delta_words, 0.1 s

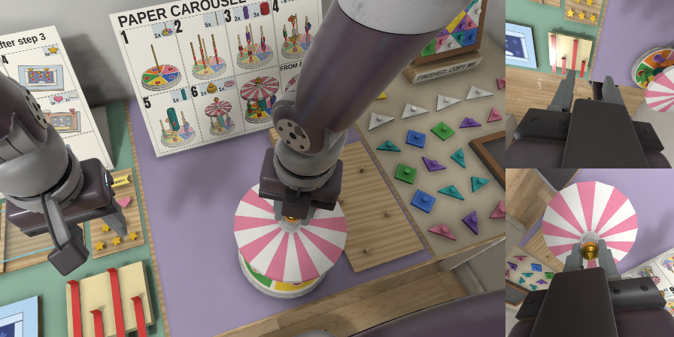R 58 477 215, 0 100 0, -98 0 21, 28. L -206 439 171, 0 100 0, 95 0 31, 46. Base. Camera 1469, 0 86 52, 100 0 0

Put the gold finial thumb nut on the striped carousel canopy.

R left 1 down 2 away 1 tipaway 0 close 10 L right 0 B500500500
